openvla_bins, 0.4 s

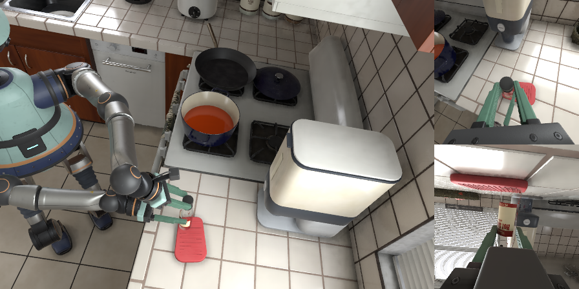R -103 217 937, 98 19 8, 10 -78 62, 41. L -92 159 854, 49 35 80, 32 78 -54, 30. Camera 981, 13 -60 -79

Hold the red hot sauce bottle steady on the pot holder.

128 128 128 128 128 128 5 127 131 131 128 128 128 0
